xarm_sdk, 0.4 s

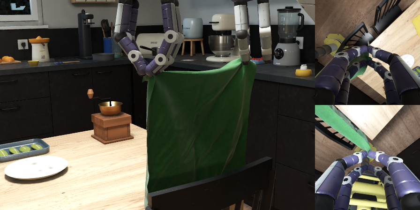R 478 85 1129, -10 -3 -99, 28 -96 0, 0, tips 29 -11 236, 29 13 235, -29 11 236, -29 -9 236. L 631 400 1128, -3 10 -99, 95 33 1, 0, tips 29 8 235, 29 -10 236, -29 -13 235, -29 11 235. Camera 131 1174 1232, 51 -83 -21, -85 -52 -2
right.set_servo_cartesian([477.7, 84.6, 1128.6, 179.9, 5.9, 16.3])
right.set_gripper_position(0)
right.move_thumb(29.3, -11.0, 235.8)
right.move_index(29.5, 13.3, 235.4)
right.move_middle(-29.5, 10.9, 235.9)
right.move_ring(-29.5, -8.8, 236.0)
left.set_servo_cartesian([631.0, 400.2, 1127.5, 179.5, -6.1, 109.1])
left.set_gripper_position(0)
left.move_thumb(29.3, 8.2, 235.5)
left.move_index(29.5, -10.5, 236.4)
left.move_middle(-29.5, -13.3, 235.1)
left.move_ring(-29.5, 10.9, 235.1)

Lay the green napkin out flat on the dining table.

right.set_servo_cartesian([505.9, 68.2, 1065.1, 181.1, 6.1, 17.3])
right.move_thumb(29.3, 11.1, 224.8)
right.move_index(29.5, -17.8, 220.4)
right.move_middle(-29.5, -20.2, 219.8)
right.move_ring(-29.5, 22.3, 219.0)
left.set_servo_cartesian([659.8, 387.2, 1062.1, 178.4, -5.3, 109.2])
left.move_thumb(29.3, -17.4, 222.9)
left.move_index(29.5, 27.0, 216.6)
left.move_middle(-29.5, 21.2, 217.5)
left.move_ring(-29.5, -22.5, 217.5)
